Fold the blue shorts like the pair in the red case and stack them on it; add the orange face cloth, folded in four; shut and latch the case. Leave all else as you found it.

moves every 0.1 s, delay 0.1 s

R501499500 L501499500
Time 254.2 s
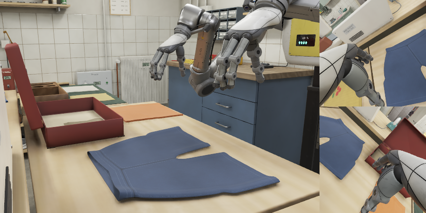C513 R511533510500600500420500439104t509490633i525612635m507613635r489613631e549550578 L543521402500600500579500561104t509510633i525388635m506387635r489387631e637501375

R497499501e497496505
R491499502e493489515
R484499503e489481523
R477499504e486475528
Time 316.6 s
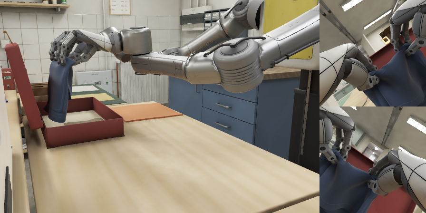C513 R416518493445568452449427455001t518547632i529562636m507565637r488555632e516527588 L429518468429568484567573515002t517461634i526444636m506441635r489451630e548516423

R492507496499500503500t504531484 L493507493499500503500t505461480
R494509496499500503500t504531483i492476489r500499500 L494509493499500503500t505461480
R495509496t504531483 L496510494499500503500t505461480
R496510496499500502500t504531483 L497510495499500503500t505461480
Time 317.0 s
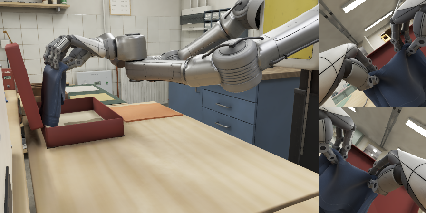C513 R412520492443566451452425456001t518547632i529562636m507565638r488555632e517530583 L425520466427566482565575513002t517461634i526444636m506441635r489451630e548516425

R498511498499500503500t504531483 L499511496499500502500t505461480
R502512501t504531483i494474489 L502512498499500502500t505461480e501502501
R505512503499501501500t504531483 L506512500499500502500t505461480
R507511503499501501500t504531483 L507511500t505461480
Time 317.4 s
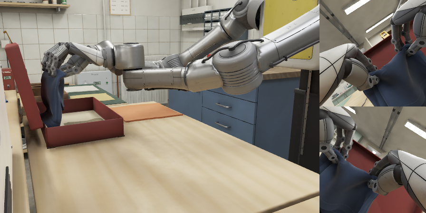C513 R411526490441563450454422457001t518547632i527563636m507564637r488554632e518534580 L423526465425563481562578512002t517461634i526444636m506441635r489451630e549517426

R508510503500500502500t504532483m498482492 L509512501499500501500t505461480
R508509504t504532483r500499499 L510511502t505461480
R508509504t504532482 L510510502t505461480
R508509504499501501500t504533482i493474488 L509508502500500501500t505461480
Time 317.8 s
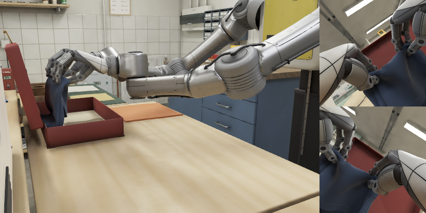C513 R413531491439562450456421457000t518546632i527562637m505564638r488554632e522539580 L426531466424561481561579511002t517461634i526444636m506441635r489451630e551521425

R507506503t504533482 L507506501t505461480
R506504503t504533482 L506505500t505461480
R504501502t504533482 L505503500t505461480
R502500501t504533482m501483491 L504501500t505461480
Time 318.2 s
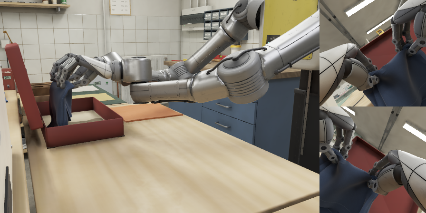C513 R416535493439561449456421458000t518546632i528562637m505563638r488553631e526543580 L428535467423561481560579511002t517461634i526444636m506441635r489451630e552523425

Rt504533482 Lt505461480
Rt504533482 Lt505461480
Rt504533482 Lt505461480
Rt504533482 Lt505461480
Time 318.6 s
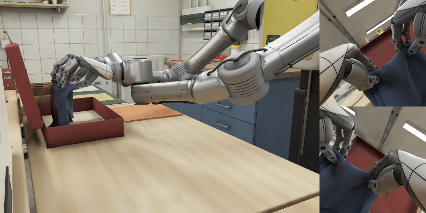C513 R416535493439561449456421458000t518546632i528562637m507563638r488553631e526543580 L429535468423561481560579511002t517461634i526444636m506441635r489451630e552524425

Rt504533482 Lt505461480
Rt504533482 Lt505461480
Rt504533482 Lt505461480
Rt504533482 Lt505461480
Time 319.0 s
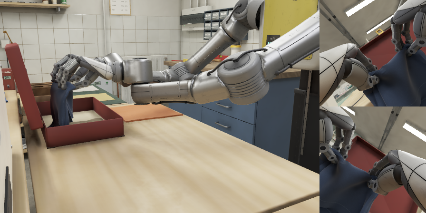C513 R416535493439561449456421458000t518546632i528562637m507563638r488553631e526543580 L429535468423561481560579511002t517461634i526444636m506441635r489451630e552524425

Rt504533482 Lt505461480
Rt504533482 Lt505461480
Rt504533482 Lt505461480
R502499501t504533482 L503499499t505461480
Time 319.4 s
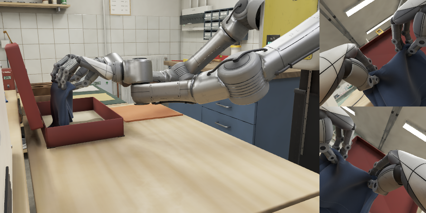C513 R416535493439561449456421458000t518546632i528562637m507563638r488553631e526543580 L429535468423561481560579511002t517461634i526444636m506441635r489451630e552524425

R503501501t504533482 L504501499t505461480
R505503501t504533482 L505504500t505461480
R506504502t504533482 L506506500499500501500t505461480
R507506503t504533482 L508507501t505461480
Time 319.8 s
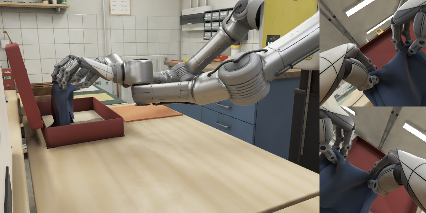C513 R417536493439561449456421458000t518546632i528562637m507563638r488553631e527544580 L429536468423561481560579511002t517461634i526444636m506441635r489451630e553524425

R508507503t504533482 L508508501t505461480
R508508503t504533482 L508509501t505461480
R508509503t504533482 L509508502t505461480
R508508503501500500500t504533482 L509508502500500499500t505461480
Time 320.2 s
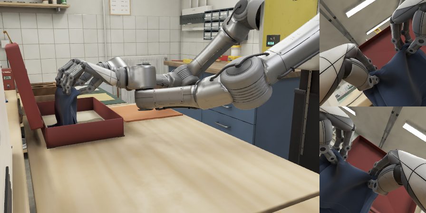C513 R420540494439561449456421459000t518546632i528562637m507563638r488553631e530546581 L432540469423560480559580511002t517461634i526444636m506441635r489451630e554527425

R508507504501500499500t504533482 L509508502t505461480
R508507504t504533482 L509508503501500499500t505461480e502502501
R509506504501500499500t504533482 L510507503501500499500t505461480
R509505504501500498500t504533482 L510506502501500498500t505461480
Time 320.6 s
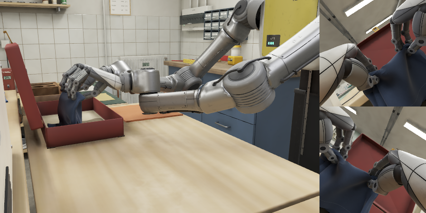C513 R422544496439562450455421458000t518546632i528562637m507563638r488553631e533548582 L435544471423561481560579511002t517461634i526444636m506441635r489451630e556529425

R510506504501500497500t504533482 L510506503501500497500t505461480
R510506505502500497500t504533482 L510506503501500497500t505461480
R509505505502500497500t504533482 L510506503501500497500t505461480
R509505505502500497500t504533482 L510505503501500497500t505461480
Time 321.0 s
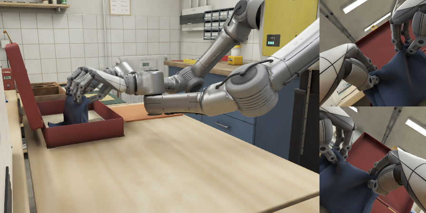C513 R426547497442565451452424456000t518546633i528562637m507563638r488553631e536549585 L439547472426564482563576512002t517461634i526444636m506441635r489451630e558531425

R510505505502500497500t504533482 L510505503501500497500t505461480
R510505505502500497500t504533482 L510505503502500497500t505461480
R510504505502500497500t504533482 L510504504502500497500t505461480
R510504505502500496500t504533482 L511504504502500496500t505461480
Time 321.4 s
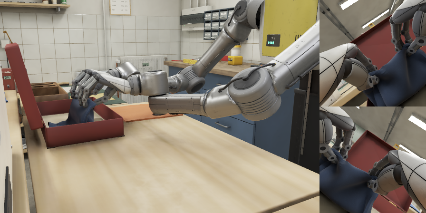C513 R430550499445568453449427455000t518546633i528562637m508563638r488553631e538548589 L442550474429568484567573514002t517461634i526444636m506441635r489451630e560534425

R510504505502500496500t504533482 L511504504502500496500t505461480
R510503504502500496500t504533482 L510504503501500496500t505461480
R509502504502500496500t504533482 L509503503501500496500t505461480
R508502504502500497500t504533482 L508502502501500497500t505461480
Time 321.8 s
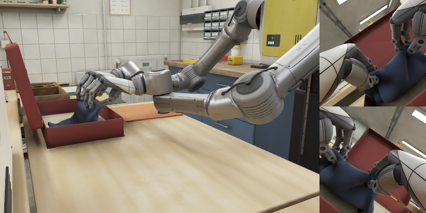C513 R434553501448573454445431453000t518546633i528562637m508563638r488553631e539547593 L446553476433573486571569516002t517461634i526444636m506441635r489451629e561536425

R506501503502500498500t504533482 L506501501501500498500t505461480
R504500502501500498500t504533482 L505500500t505461480
Rt504533482 L503499500t505461480e498498500
Rt504533482r500499500 Lt505461480e497497500
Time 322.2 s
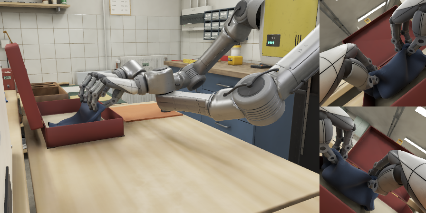C513 R436554502451575456442434451000t518546633i528562636m508563638r488553631e539546595 L449554477435575487573566517002t517461634i526444636m506441635r489451629e562537425

Rt504533482 Lt505461480
Rt504533482 Lt505461480
R503499501t504533482 L503499499501500499500t505461480
R505500502501500499500t504533482 L505500500t505461480
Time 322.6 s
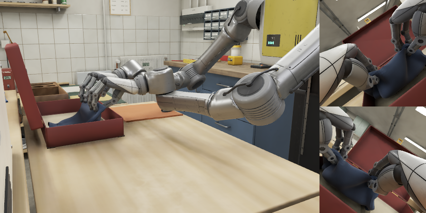C513 R436554503452575456442434451000t518546633i528562636m508563638r488552631e539546595 L449554477435575487573566517002t517461634i526444636m506441635r489451629e562537425

R506501502502501498500t504533482 L506501502501500498500t505461480
R506501503t504533482e499496505 L507501502501499498500t505461480
R507501503501500498500t504534482e499495507 L507501502502499498500t505461480
R507501503501500498500t504534482e499496506 L507501502502500497500t505461480
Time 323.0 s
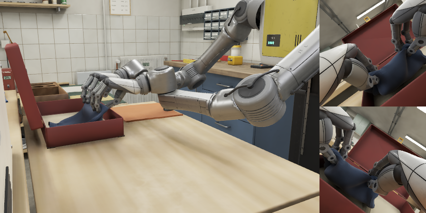C513 R438555504453577457441436451000t518546633i528562636m508563638r488552631e540545597 L451555478438577488575564519002t517461634i526444636m506441635r489451629e563538426

R506501502501500498500t504534482e499497503 L506500501t505461480
Rt504534481 L504499500t505461480
Rt504534481 Lt505461480
Rt504534481 Lt505461480
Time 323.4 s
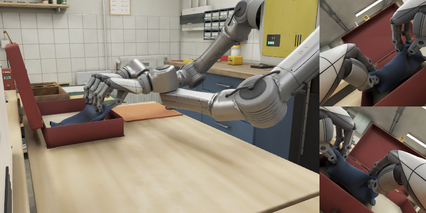C513 R440556504455579458439438450000t518546633i528562636m508563638r488552631e540544599 L453556479439579489576561520002t517461634i526444636m506441635r489451629e563539426

Rt504534481 Lt505461480
Rt504531484i493477490m498484492r500501501 Lt504464484i493523489m500510495r500500499
Rt501515493i495489495m499493495r500508501 Lt502479492i496510495m500502497r500491501
Rt498493500i497503498m499504497r500511500 Lt499500498i499491500m501492499r500481502
Rt497484501i496511499m500508498r501516500 Lt498509500i500485500m500488500r500480502
Rt497483502i498510500m500508499r501509499 Lt498512501i499483500m500489501r500486501
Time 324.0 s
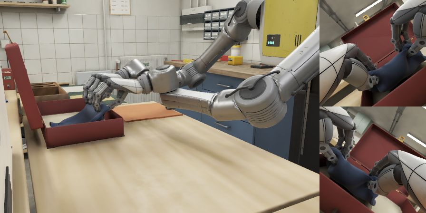C513 R440556504455579458439438450006t517542633i526564635m506566635r488561631e540544599 L453556479439579489576561520008t517461633i525438636m506436634r489437631e563539426

Rt498487501i499508500r500508500 L501499500t498511501i499490498r500494500
Rt499496500i500502500m500501500 Lt499503500i499498499m500498500
Rt500501500 Lt500499500i500502500m500501500
Ri500499500
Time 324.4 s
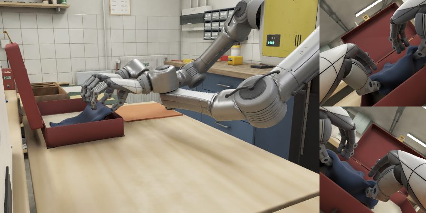C513 R440556504455579458439438450028t515528634i525572635m507572635r488571631e540544599 L452556479439579489576561520029t515472634i524427636m506428635r489428631e563539426

Ri500499500r500501500
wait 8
R503497501 L503498500
R505496502 L506496501
R508494503 L509494503
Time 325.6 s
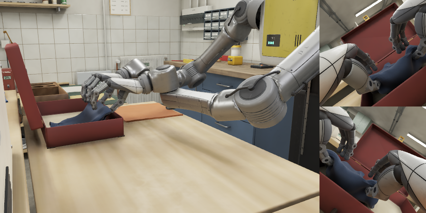C513 R440555505455579458439438450026t515529634i525572635m507572635r488572631e540544599 L453556479439579489576561520027t515471634i525428636m506428635r489428631e564539426

R511493504 L510494505
R512494505 L511495505
R511495505 L512495505
R511496505500500499500 L512495505500500499500
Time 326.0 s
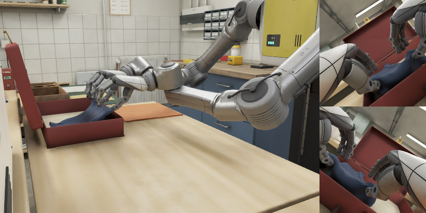C513 R444553507455579458439438450026t515529634i525572635m507572635r488572631e542544602 L457554482439579489576562520027t515471634i525428636m506428635r489428631e565540426

R512496505 L511495505e500500499
R512495504501500499500 L511496505e500500499
R511496504 L511496504
R509497503 L509496503501500499500
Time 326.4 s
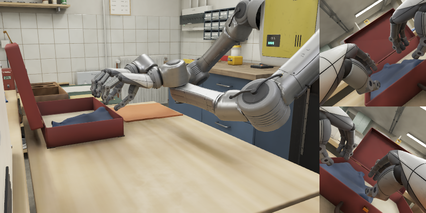C513 R449552509456580459438440450026t515529634i525572635m507572635r488572631e545543606 L461552484440579489577561520026t515471634i525428636m506428635r489428631e565541425

R506497503 L507497502
R505495503501500498500 L506496502501500498500
R505493505502500495500 L506493503502500496500
R506488508504500492500 L509488503504500492500
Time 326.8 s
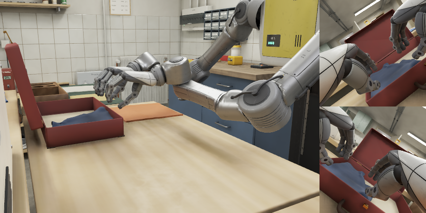C513 R451551511457580459437441450026t515529634i525572635m507572635r488572631e546542608 L464551485441580490578559520026t515471634i525428636m506428635r489428631e566542426

R508485511505499490500 L512485504505500490500
R509483513506499489500 L513484505505500489500
R509483513506500489500 L513484506505500489500
R509484513506500489500 L513484506505500489500e491492508
